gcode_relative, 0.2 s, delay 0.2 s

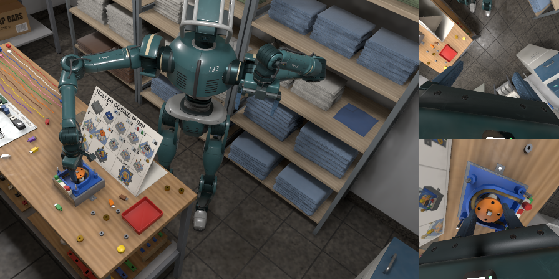R 491 -403 960, 1 0 -100, 100 1 1, 56. L 397 232 1390, 0 0 -100, 0 100 0, 110. Base. Camera 1362 120 2206, -69 -1 -72, -15 98 12

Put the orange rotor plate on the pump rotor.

T1 G91 G1 X0.1 Y0.1 Z-4.2 A0.0 B0.0 C0.0 S47.2
